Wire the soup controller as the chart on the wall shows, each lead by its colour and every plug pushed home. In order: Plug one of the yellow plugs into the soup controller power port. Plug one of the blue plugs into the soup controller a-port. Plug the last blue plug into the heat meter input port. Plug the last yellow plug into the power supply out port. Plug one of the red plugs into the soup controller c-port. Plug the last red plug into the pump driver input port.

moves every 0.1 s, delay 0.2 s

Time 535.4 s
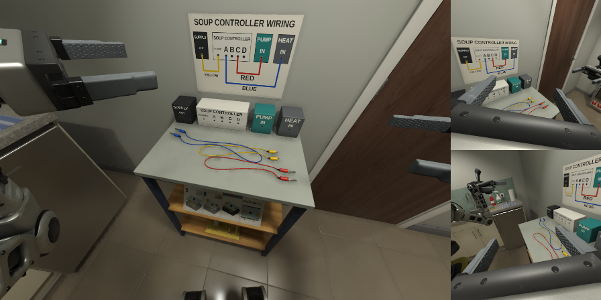C545 R572540298410514542542497591110e605586229 L468516314575512566564513425110e405578271

hold
B503500494
B512500480
B523499462
R501501502 L501501503 B532498448
B537498440
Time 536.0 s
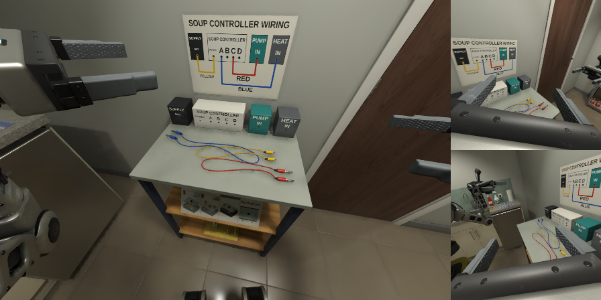C544 R572540298411514542542497590110e605586230 L468516314575512566564513425110e405578269

B537498439
B532499446
R500500499 B523499461
B512500479
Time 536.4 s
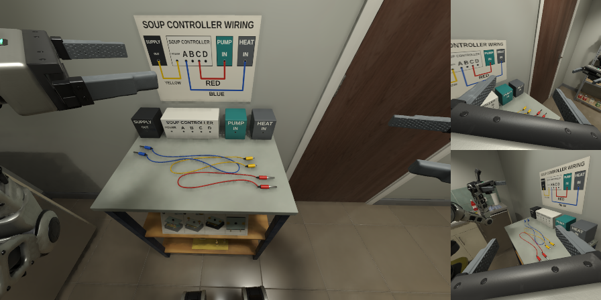C545 R572540298411514542543497590110e605586229 L468516314575512566564513424110e405578267

hold
R499499499
L499500499
hold
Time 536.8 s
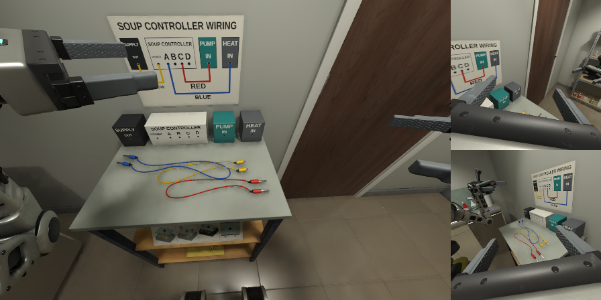C545 R572540298410514542542497591110e605586229 L468516314575512565564513424110e406578272

hold
hold
L507515506498502502460
L514530513497504505460
L518540517496505506460
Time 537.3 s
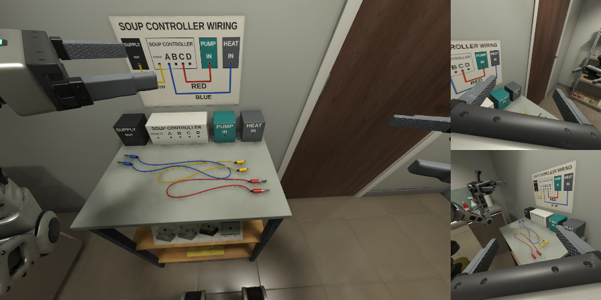C545 R572540298410514542542497591110e605586229 L468516314575512566564513424110e405578271

L520544518495506507460
L520546519494507507465
L520546520494506507500e512511494
L521546519495506507500
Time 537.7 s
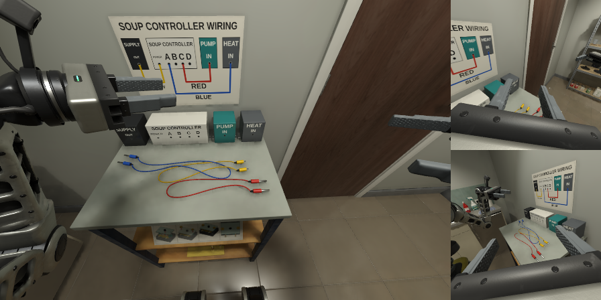C545 R572540298410514542542497591110e605586229 L475532320578522559557514419037e409584267

L521546519495506507500
L520546519494506507500
L519546519494506508500
L520546519495507507500
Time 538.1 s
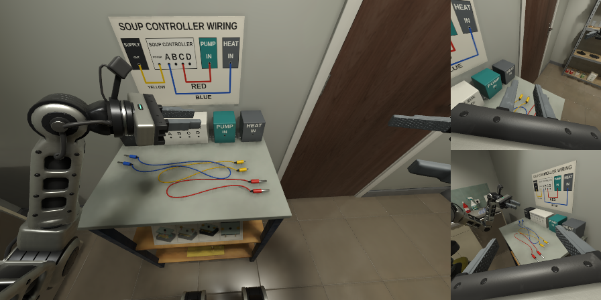C545 R572540298410514542542497591110e605586229 L484552329580535549548512413031e413588265

L520546519495506507500e515502508
L519546519495506507500e517501510
L519545519495506508500e517499513
L519545519495506507500e518497515
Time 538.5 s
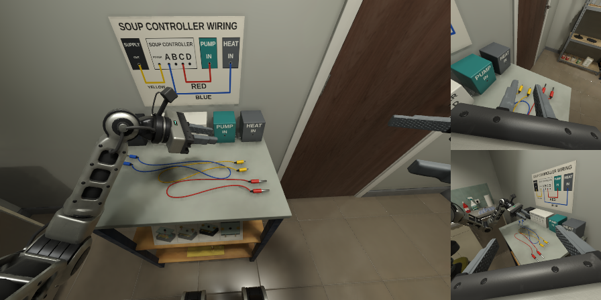C545 R572540298411514542542497591110e605586229 L493572337580547538538509408031e418589267

L519544518494506507500e519495515
L518542514494506507500e519494515
L517538511495506507500
L514532507496505507500
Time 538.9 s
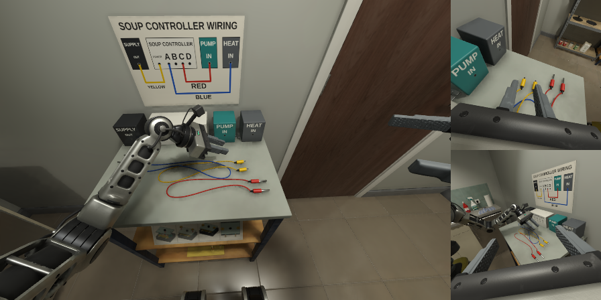C545 R572540298411514542542497590110e605586229 L501592345577558525528505404031e426588273

L511524503496504506500
L506513501
L502504500500501501500
hold
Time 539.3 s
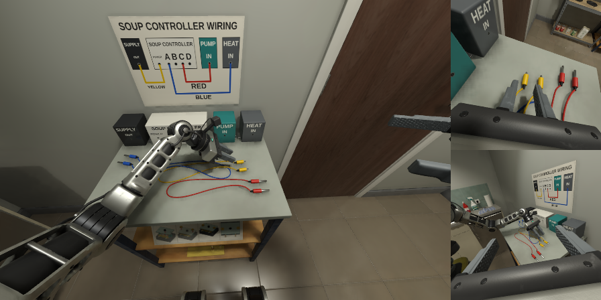C545 R572540298410514542542497591110e605586229 L507606349573567515520500402031e433585279

hold
L506506502
L513513504499501500500
L516515504
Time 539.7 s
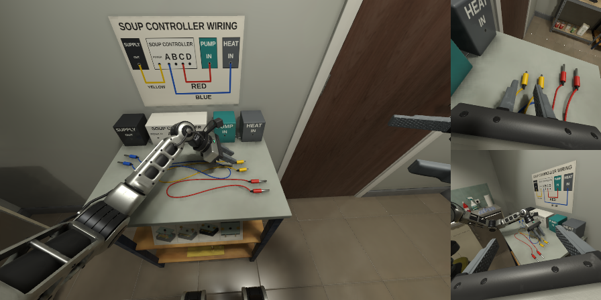C545 R572540298410514542542497591110e605586229 L508607349573567514519500402031e434585279

L514513503
L509509502
L505505501
L502502501
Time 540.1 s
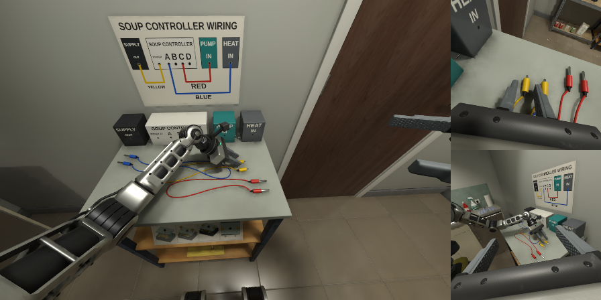C545 R572540298410514542542497591110e605586229 L514612350573567513518499402031e439584281

hold
hold
L500499500500500500470
hold
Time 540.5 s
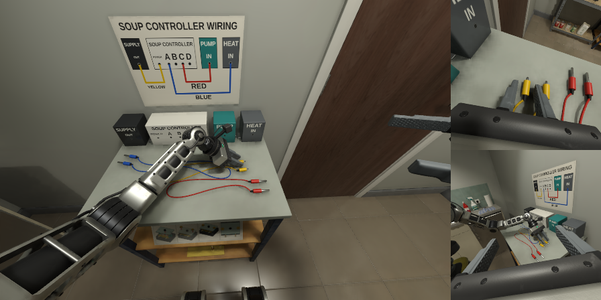C545 R572540298410514542542497591110e605586229 L515614350573568513518500402031e440584281

L500500500
hold
L500499500
L499492500
L497485500501499500500
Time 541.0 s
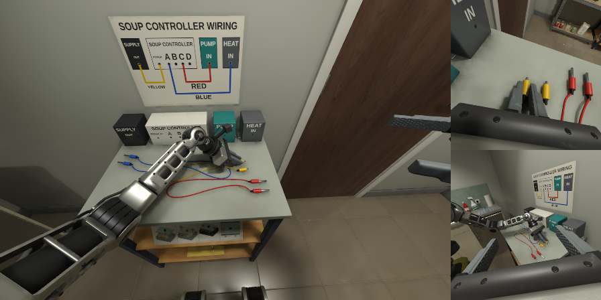C545 R572540298410514542542497591110e605586229 L515614350573568513518500402013e440584281

L493478502501493500500
L489475503500487500500e491505494
L488475503499485500500
L489479503499487500500
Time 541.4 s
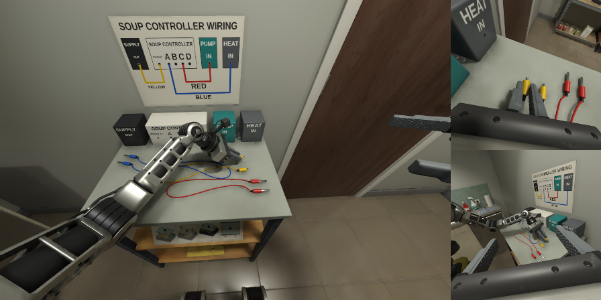C545 R572540298410514542542497591110e605586229 L513606351571568518525501403013e438584281

L493487503500492500500
hold
hold
hold
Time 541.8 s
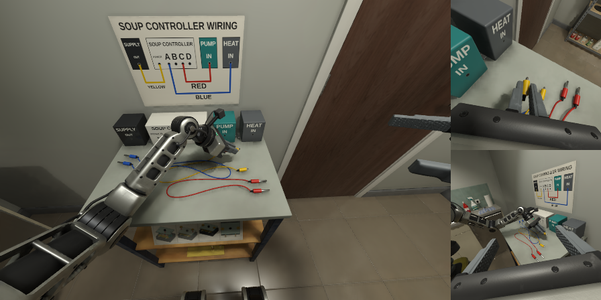C545 R572540298410514542542497591110e605586229 L509599352568568529539500408013e435585279

hold
L485499497500494500500
L468497495500488500500
L456496495500484500500
L452497497500482500500e476510475
